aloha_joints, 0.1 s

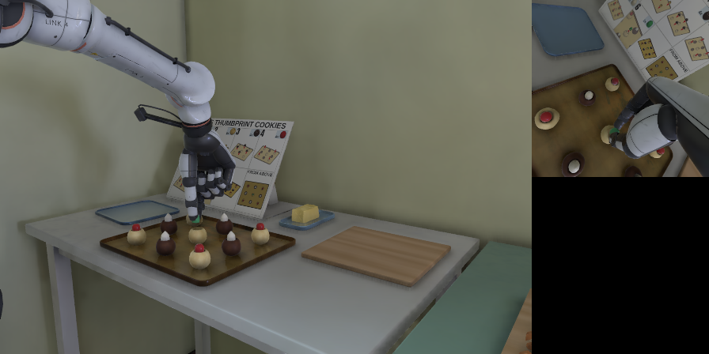R joints -7 9 99 -8 58 -34, 607 107 78, -23 -8 -97, 90 36 -24, 1, tips 21 49 177, 23 80 178, 9 63 89, -14 60 80, -31 59 73. Torso joints 320. Base. Camera -85 -568 343, 81 56 -19, 57 -82 -1
[-0.121, 0.155, 1.730, -0.133, 1.021, -0.598, 0.01, 0.021, 0.049, 0.177, 0.023, 0.080, 0.178, 0.009, 0.063, 0.089, -0.014, 0.060, 0.080, -0.031, 0.059, 0.073, 0.320, 0.000, 0.000, 0.000]

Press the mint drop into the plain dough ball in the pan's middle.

[-0.117, 0.163, 1.731, -0.144, 1.025, -0.601, 0.00, 0.022, 0.060, 0.174, 0.024, 0.071, 0.175, 0.009, 0.063, 0.089, -0.014, 0.060, 0.080, -0.030, 0.059, 0.073, 0.320, 0.000, 0.000, 0.000]
